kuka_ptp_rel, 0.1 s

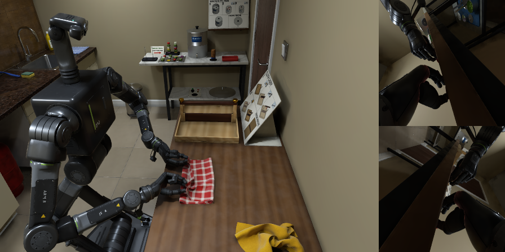R joints -8 35 -34 114 -29 -1 -30, 404 -92 41, 99 7 -14, -6 100 6, 21, tips 15 29 124, 23 65 126, 6 65 125, -10 41 66, -22 39 59. L joints 13 47 -68 116 -77 -31 28, 389 84 40, 99 1 -14, -2 100 -8, 22, tips 15 -29 124, 23 -65 125, 6 -65 125, -10 -40 66, -21 -39 59. Torso joints 332. Base. Camera 545 -855 833, -11 84 -54, 99 11 -4

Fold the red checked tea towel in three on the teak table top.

R: PTP_REL {A1 -1.63, A2 0.20, A3 0.78, A4 1.06, A5 -0.28, A6 0.19, A7 -0.29}
R: GRIP(27.2)
R: SET_thumb({thumb_x 0.0, thumb_y -1.3, thumb_z 0.1})
R: SET_index({index_x 0.0, index_y 1.4, index_z 0.1})
R: SET_middle({middle_x 0.0, middle_y 1.7, middle_z 0.0})
L: PTP_REL {A1 -0.86, A2 0.64, A3 -0.16, A4 1.00, A5 -0.52, A6 -0.59, A7 -0.14}
L: GRIP(28.3)
L: SET_thumb({thumb_x -0.1, thumb_y 1.4, thumb_z 0.0})
L: SET_index({index_x 0.0, index_y -1.3, index_z 0.0})
L: SET_middle({middle_x 0.0, middle_y -1.3, middle_z 0.0})
